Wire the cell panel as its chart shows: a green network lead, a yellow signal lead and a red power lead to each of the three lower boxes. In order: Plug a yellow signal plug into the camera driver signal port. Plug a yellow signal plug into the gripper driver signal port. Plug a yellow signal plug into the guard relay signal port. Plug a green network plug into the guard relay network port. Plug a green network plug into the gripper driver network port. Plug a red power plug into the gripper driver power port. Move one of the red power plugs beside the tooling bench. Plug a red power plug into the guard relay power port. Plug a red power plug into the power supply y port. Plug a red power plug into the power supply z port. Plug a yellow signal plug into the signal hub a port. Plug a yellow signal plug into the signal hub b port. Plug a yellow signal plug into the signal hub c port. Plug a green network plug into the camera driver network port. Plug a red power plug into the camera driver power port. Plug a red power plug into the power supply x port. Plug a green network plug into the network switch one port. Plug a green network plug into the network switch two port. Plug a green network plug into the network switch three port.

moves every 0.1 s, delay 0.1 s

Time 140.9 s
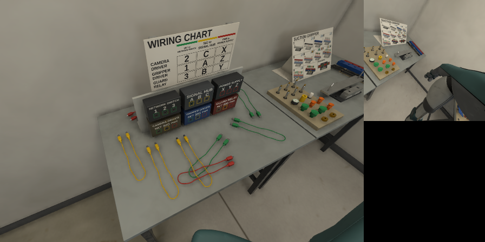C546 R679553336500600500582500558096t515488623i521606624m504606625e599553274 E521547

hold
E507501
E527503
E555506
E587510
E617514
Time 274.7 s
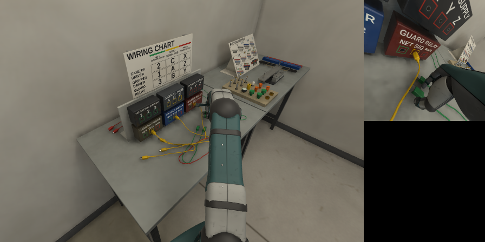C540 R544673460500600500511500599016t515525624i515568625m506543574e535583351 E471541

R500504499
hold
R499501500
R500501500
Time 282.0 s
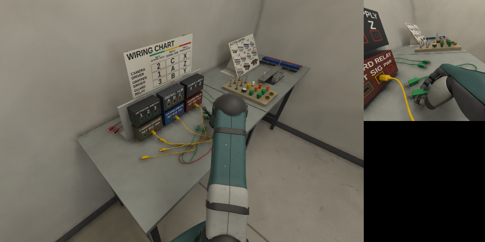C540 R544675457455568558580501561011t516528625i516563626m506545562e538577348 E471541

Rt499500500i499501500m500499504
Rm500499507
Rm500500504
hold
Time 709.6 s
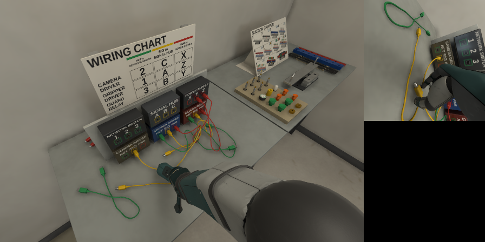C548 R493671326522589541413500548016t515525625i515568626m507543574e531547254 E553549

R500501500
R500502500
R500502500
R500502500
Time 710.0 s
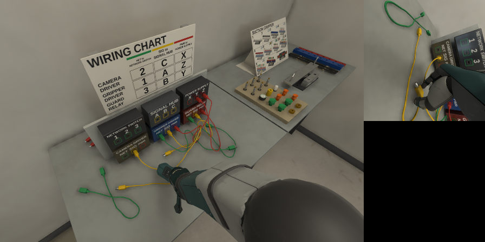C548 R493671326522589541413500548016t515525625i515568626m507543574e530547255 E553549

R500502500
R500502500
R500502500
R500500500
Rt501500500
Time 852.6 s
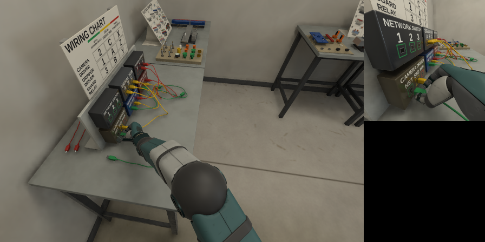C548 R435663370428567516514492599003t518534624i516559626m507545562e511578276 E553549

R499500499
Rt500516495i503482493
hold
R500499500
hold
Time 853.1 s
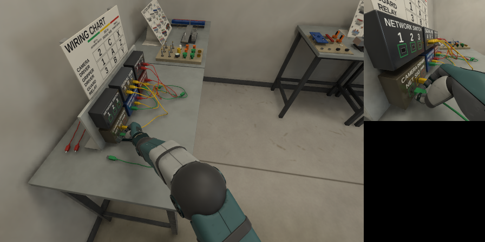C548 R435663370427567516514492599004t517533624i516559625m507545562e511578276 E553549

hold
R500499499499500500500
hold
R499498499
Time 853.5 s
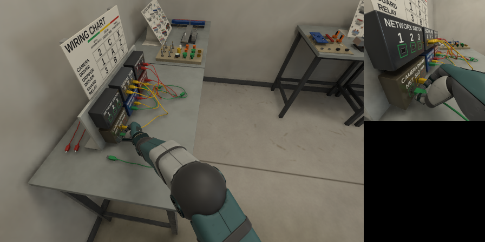C548 R435663370427567516514492599004t517533624i516559625m507545562e511578276 E553549

hold
R499498499
Rt500517494
R499500499t500518494i504481492
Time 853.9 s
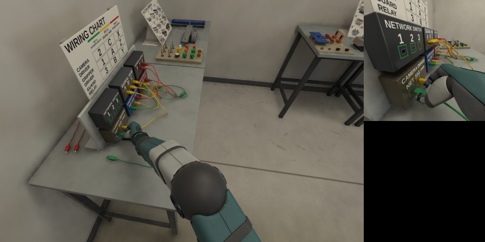C548 R435662370428567515514493599004t517533624i516559625m507545562e511578276 E553549

Rt500522492i504477490
R498500500t501526489i504473487
Rt502529487i503470484
R498501499t504532485i504467481
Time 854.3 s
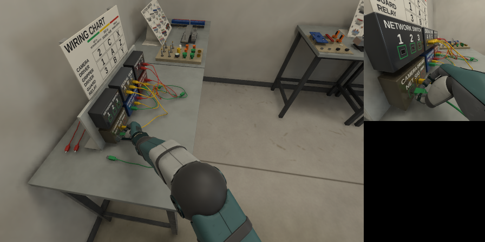C548 R435662370427567515514493599003t515534624i519559626m507545562e511578276 E553549

R498502499t506535482i506464479
Ri507465479
hold
hold
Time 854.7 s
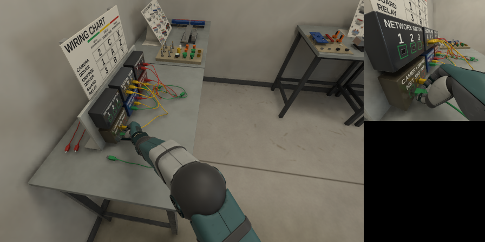C548 R434663370427567515514493599002t514535624i516558625m507545562e511579276 E553549

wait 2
R499501499
R500501499
R501501499
R502501498
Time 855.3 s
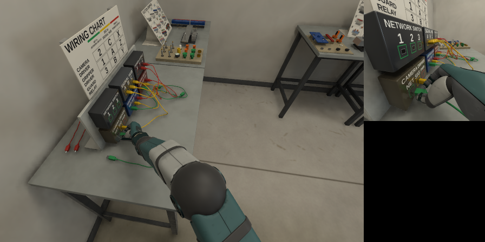C548 R435663370427567515514492599002t515535624i516558625m507545562e511578276 E553549

R503501499t507534483i507466480
R503500500t506527488i505472486
Rt505520492i504479490m500501499
Rt504516494i503483493
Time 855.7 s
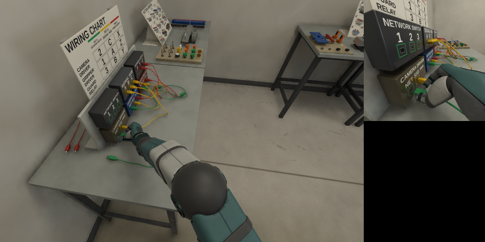C548 R436663370428567516514492599003t515534624i516558625m507545562e511578276 E553549

hold
Ri503484494m500500501
hold
hold
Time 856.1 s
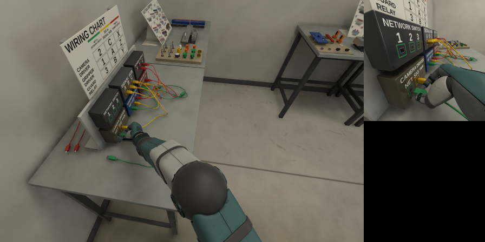C548 R436663370428567516514492599004t517533624i517559625m507546562e511578276 E553549

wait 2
R501500500500500500500
hold
Rt501516495i502483493
hold
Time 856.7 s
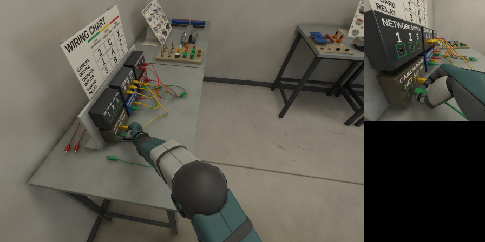C548 R436663370428567516514492599004t517533624i516559625m507546562e511578276 E553549

hold
hold
R500499499500500501500
R500499499501501502500
R500500499503501503500
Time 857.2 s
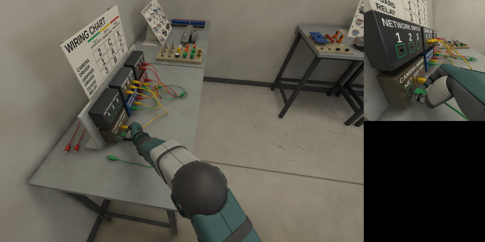C548 R436663370427567516514492599004t516533624i516558625m507546562e511578276 E553549

R501501499504501504500
R500500499503501503500
R500499500501500502500
R499499500
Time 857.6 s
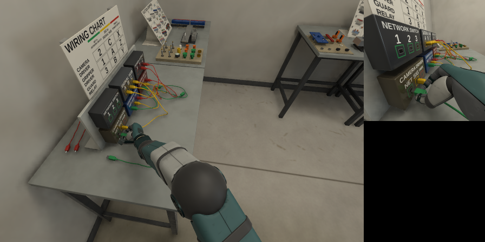C548 R436663370425563519516489598004t516533624i516558625m507546562e511578276 E553549

R499499500
hold
hold
hold
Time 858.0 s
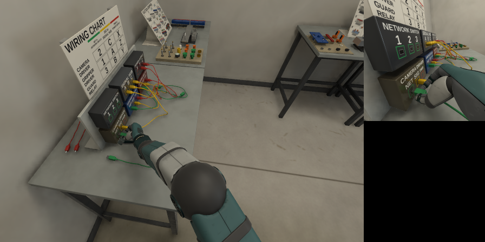C548 R435663370424562519516489598004t516533624i516558625m507546562e511579276 E553549

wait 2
R500499499
R499499499
hold
R499500500
Rt501518494
R499500500
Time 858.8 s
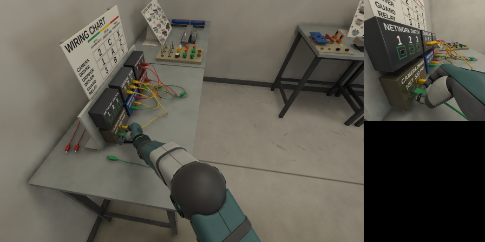C548 R435663369424562519516489598004t516533624i516558625m507546562e511579276 E553549

hold
R499499500
R498499500
Rt502519493i503482492
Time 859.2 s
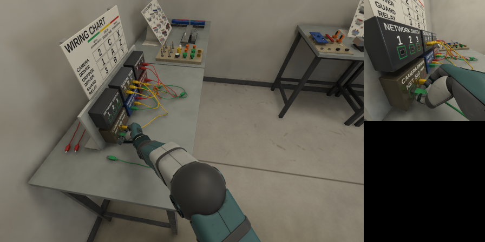C548 R435663370424562519516489598004t515533624i516558625m507546562e511579276 E553549

R500500500t503523491i504478490
hold
Rt504523492
R500500499
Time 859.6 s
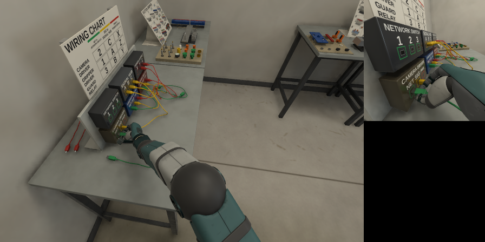C548 R435662370424562519516489598003t514534624i519558625m507546562e511579276 E553549

hold
Rt506522492i500477490
Rt507520493i500479491
Rt507518494i499481492
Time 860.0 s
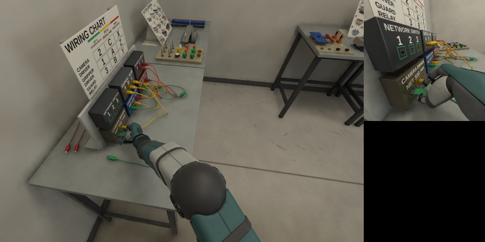C548 R435662369424562519516489598003t513534624i520558625m507546562e511579276 E553549

hold
R500500500t507522492i503479491
R501500500t505520493i503481493
R502500500t505524491i503477490
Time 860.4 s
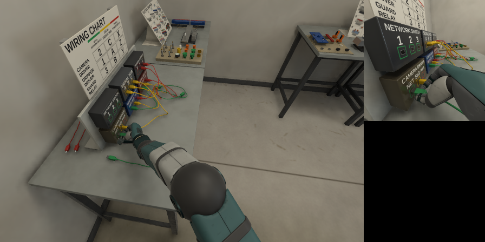C548 R435662369424562519516489598004t516534624i517558625m507546562e511579276 E553549

R503500499t505525489i501474487
R505500499t503518494i503482493
R504499499500500500500t501516494i503484493
R503499499
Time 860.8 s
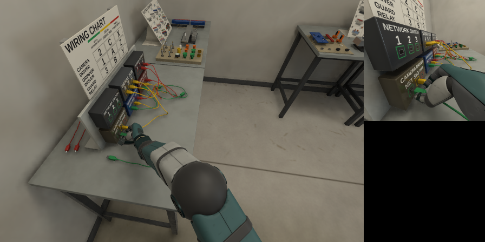C548 R436663369424562519516489598003t519534624i516559625m507546562e511578276 E553549

R501500499500500500500
R501500500
hold
hold
R501500498499500500500
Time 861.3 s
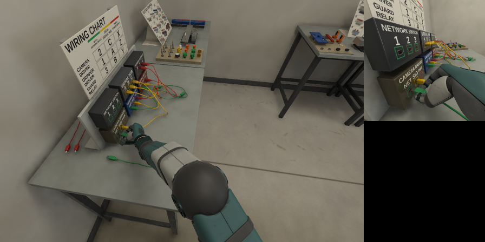C548 R437663369424562519516489598004t518534624i516559625m507546562e511578276 E553549

R502501497497501500500
R504502495496501500500t499517494i503483494
R505503494495501499500
R507506492494502499500
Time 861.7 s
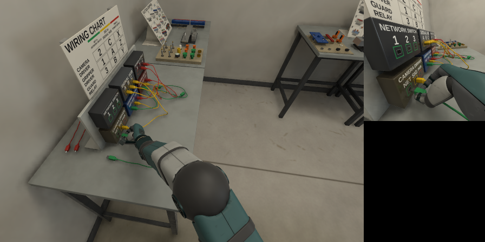C548 R438663368424563518517492598004t518534624i516559625m507546562e512577275 E553549

R507508491494502499500
R507508492
R507509492498501500500
R507509494
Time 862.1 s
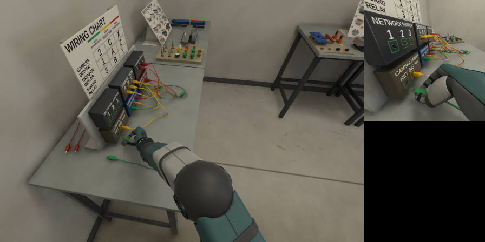C548 R440666365426565515519499598004t516534624i516559625m507546562e512575275 E553549

R505509495
R503508496
R501506497
hold
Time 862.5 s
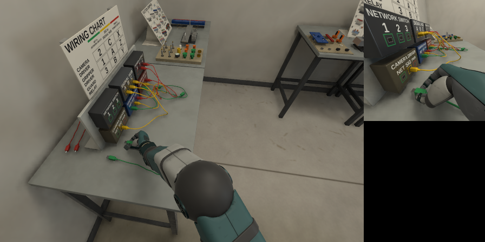C548 R443670362426565515520500598004t516534624i516559625m507546562e513575275 E553549

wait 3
R501500500
R501501500
R500502500
R500502500
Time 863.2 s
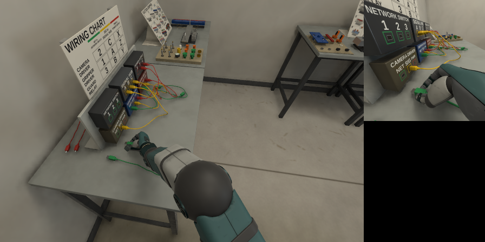C548 R443671362426565515520500598004t516534624i516559625m507546562e512575275 E553549

R500502500
R500502500
R500502500
R500502500
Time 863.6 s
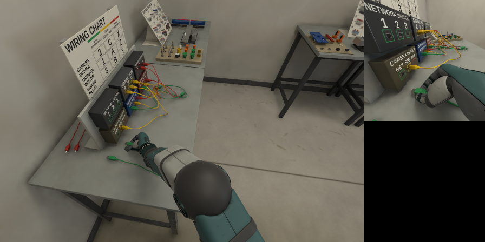C548 R443672362426565515520500598004t516534624i516559625m507546562e512576275 E553549

R501502500
hold
hold
R500500500t501522492i504477490
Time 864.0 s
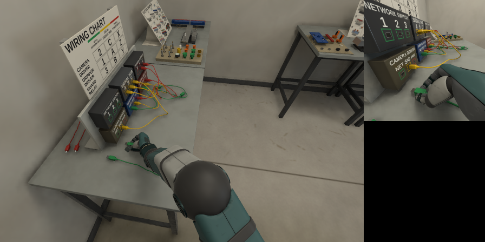C548 R443672362425565515520500598004t516534624i516559625m507546562e512577276 E553549

hold
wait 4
Rt501513496i503486495
Rt500502499i500497499
Rt500498500i499502500
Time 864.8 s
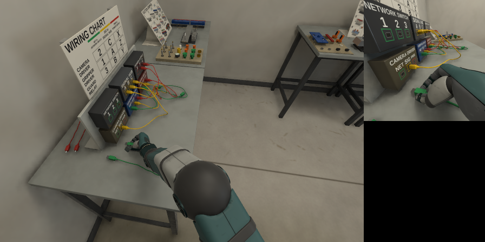C548 R443672362426565515520500598004t516534624i516559625m507546562e512577276 E553549

Rt500497500i499504500
Rt500493500i500508500m500500502
Rt500493500i500508500m500498504
Ri500505500m500498508
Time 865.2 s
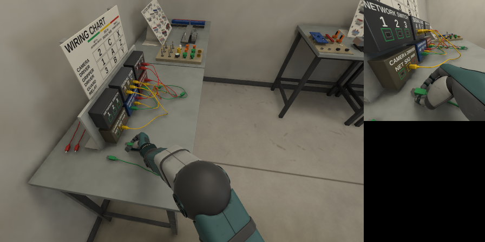C548 R443672362426565515520500598012t516528624i516565625m507546563e512577276 E553549

Rt499498500m499500506
Rm499500506
Rm500499504
Rm500499503
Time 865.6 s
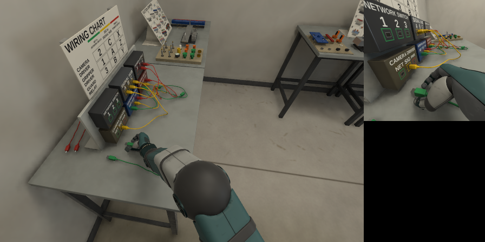C548 R443672362426565515520500598017t516525624i516569625m506544571e512577276 E553549

Rm500500502
Rt499501500
R501500500
R502499499
R502499499t500505500i500496500
hold
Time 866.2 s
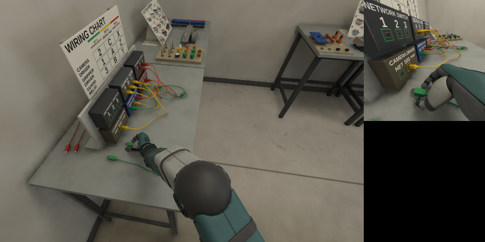C548 R443672362426565515520500598015t515526624i516569625m506543574e512576275 E553549

Rt500504500i499495500
Rt500504500i500495500
Ri500495500
Rt500504500i501495500
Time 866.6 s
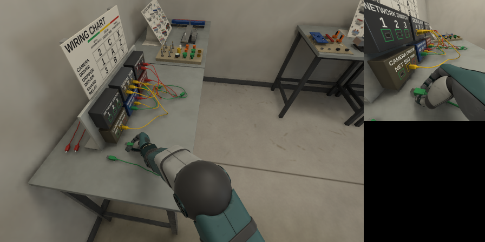C548 R443672362426565515520500598007t515531624i515563626m506543574e512576275 E553549

Rt500504500i501495500
Rt500501499i500497499
Rt500504498i500495498m500500498
Rm500500497
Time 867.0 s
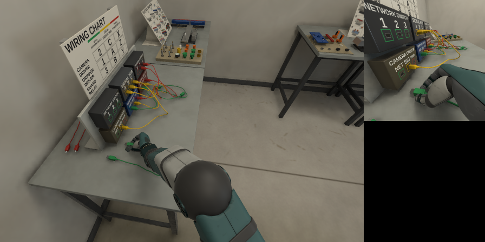C548 R443672362426565515520500598005t515532624i516560626m506543574e512576275 E553549

Rt501506499i501495499m500500497
Rm500500497
hold
Rt500505499m500500497
hold
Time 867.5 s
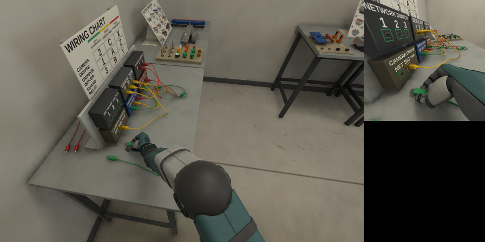C548 R443672362426565515520500598004t515533624i516560626m506544569e512576275 E553549

hold
Rt501509497i501491497
Rt502521493i503480492
Rt504533485i506468484m500500499
Rt505538481i508464479m500500497
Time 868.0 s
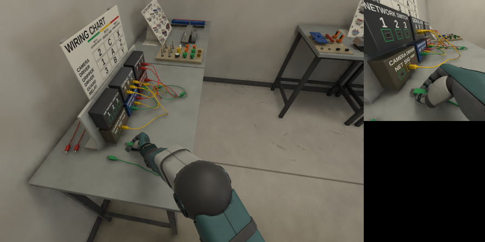C548 R443672362426565515520500598003t515534624i516559625m506544568e512576275 E553549

Ri508464479
Ri508464479m500500497
Rm500501498
Rm500501498
hold
R501497500
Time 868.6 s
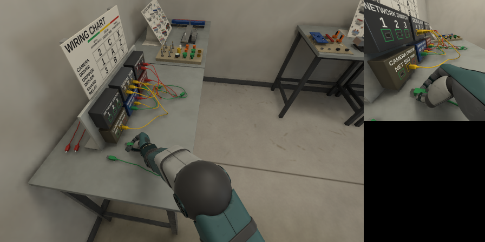C548 R443672362426565515520500598002t515535624i516559625m507545563e512576275 E553549

R501494501
R501491501500500500500
R500488501
R501486503
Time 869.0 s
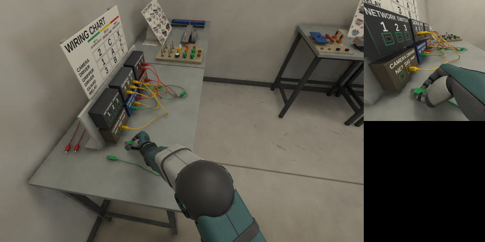C548 R443669362426565515520500598002t515535624i516559625m507545563e513575275 E553549

R501486505499500499500
R501487506498501499500
R500489506498501499500
R500491505
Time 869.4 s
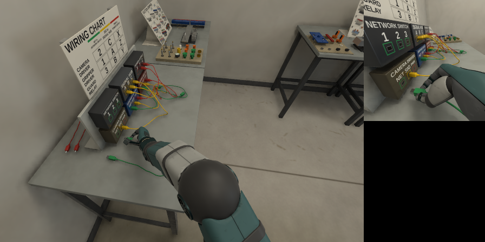C548 R444664364426566515521502598002t515535624i516559625m507545563e514572274 E553549

R501494504499500499500
R501497502
hold
hold
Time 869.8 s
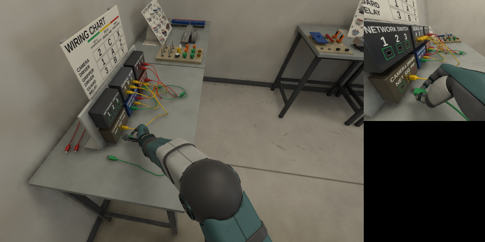C548 R444662366427567514521503598002t515535624i516559625m507545563e515571274 E553549

hold
B496500497
B485500489
B474501479
B471501474
